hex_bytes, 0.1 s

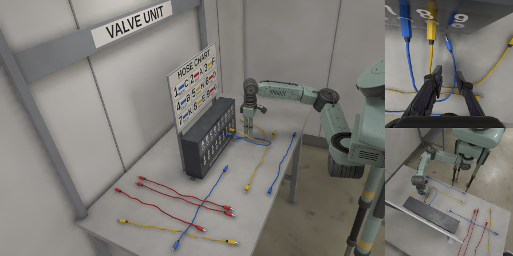R 208 856 1258, -2 100 1, 41 0 91, 30. Base. Camera 934, -6 54 84, 99 11 0

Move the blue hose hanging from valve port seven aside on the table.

7F380F842800800800C06800800800
